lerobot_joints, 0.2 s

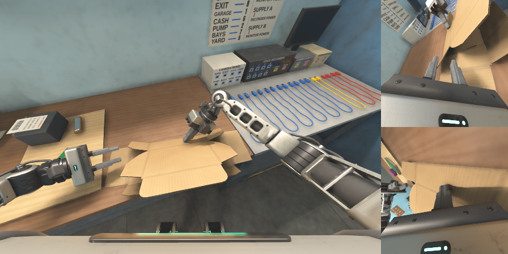R joints 42 18 -51 81 -97 85 29, 403 16 47, -31 60 -74, 14 -74 -66, 0. L joints -50 72 8 113 -16 35 -172, 319 260 79, 50 -81 -32, -68 -14 -72, 31. Torso joints 450. Base. Head 0 52. Camera 113 0 497, 62 0 -79, 0 -100 0
{"right_j1.pos": 42.0, "right_j2.pos": 17.6, "right_j3.pos": -51.3, "right_j4.pos": 80.8, "right_j5.pos": -97.4, "right_j6.pos": 84.6, "right_j7.pos": 29.3, "right_grip.pos": 0, "left_j1.pos": -49.8, "left_j2.pos": 72.1, "left_j3.pos": 7.5, "left_j4.pos": 112.8, "left_j5.pos": -15.8, "left_j6.pos": 34.7, "left_j7.pos": -171.5, "left_grip.pos": 28, "t1.pos": 450.5, "forward.pos": 0.0, "left.pos": 0.0, "turn_left.pos": 0.0, "pan.pos": -0.1, "tilt.pos": 51.9}

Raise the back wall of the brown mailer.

{"right_j1.pos": 41.0, "right_j2.pos": 17.3, "right_j3.pos": -52.9, "right_j4.pos": 79.8, "right_j5.pos": -99.4, "right_j6.pos": 83.9, "right_j7.pos": 29.0, "right_grip.pos": 0, "left_j1.pos": -49.7, "left_j2.pos": 72.4, "left_j3.pos": 7.6, "left_j4.pos": 112.9, "left_j5.pos": -15.7, "left_j6.pos": 34.6, "left_j7.pos": -171.2, "left_grip.pos": 28, "t1.pos": 449.1, "forward.pos": -0.1, "left.pos": -0.1, "turn_left.pos": 0.0, "pan.pos": -0.2, "tilt.pos": 51.9}
